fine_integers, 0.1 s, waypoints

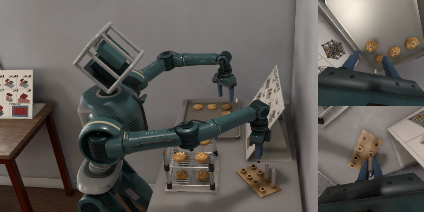R 612 -21 110, 0 0 -100, 28 96 0, 14. L 473 456 115, 0 0 -100, -71 71 0, 68. Base. Camera 539 -1399 1127, -19 85 -49, 98 16 -11
61171,-2093,10957,4468,31094,0,1369,47277,45620,11515,-11978,29021,-11,6759,0,0,0

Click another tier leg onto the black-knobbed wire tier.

59830,-1571,12869,4486,31109,-20,0,47304,45543,11610,-12015,29039,-24,6759,-23,-15,-1
